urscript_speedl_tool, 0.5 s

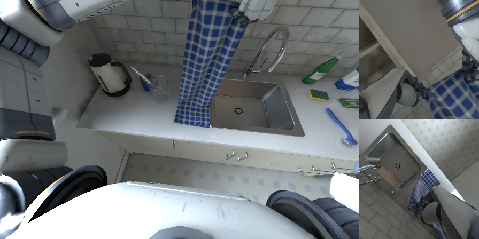R 197 156 450, -3 54 84, 4 84 -54, 0, tips 14 39 125, 22 50 125, 3 48 126, -13 47 122, -27 49 109. L 45 118 481, 29 72 63, -30 69 -66, 0, tips 17 -36 124, 23 -49 125, 4 -47 126, -13 -47 122, -28 -49 109. Head 7 61. Camera 1549, 0 88 48, 100 0 0

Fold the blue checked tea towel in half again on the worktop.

speedl(in_tool([-0.003, 0.044, 0.096, 0.28, 0.03, 0.02]), a=5) # right
rq_move(255) # right
set_thumb([0.000, 0.000, 0.000]) # right
set_index([0.000, 0.000, 0.000]) # right
set_middle([0.000, 0.000, 0.000]) # right
set_ring([0.000, 0.000, 0.000]) # right
set_little([0.000, 0.000, 0.000]) # right
speedl(in_tool([-0.024, 0.042, 0.086, 0.50, 0.00, 0.00]), a=5) # left
rq_move(255) # left
set_thumb([0.000, 0.000, 0.000]) # left
set_index([0.000, 0.000, 0.000]) # left
set_middle([0.000, 0.000, 0.000]) # left
set_ring([0.000, 0.000, 0.000]) # left
set_little([0.000, 0.000, 0.000]) # left
set_head([0.00, 0.00])
